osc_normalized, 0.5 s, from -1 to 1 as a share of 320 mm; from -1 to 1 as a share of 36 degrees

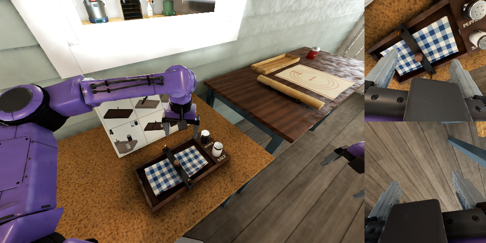R 400 -450 141, 0 1 -100, 91 41 1, 94. L 465 75 180, 1 -1 -100, 5 -100 1, 94. Base. Camera 130 14 573, 70 12 -70, 17 -99 0

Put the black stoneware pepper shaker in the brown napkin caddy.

[0.000, 0.000, 0.000, 0.000, 0.000, 0.000, -0.99, -0.005, 0.005, 0.002, 0.000, 0.000, 0.000, -1.00, 0.000, 0.000, 0.000]
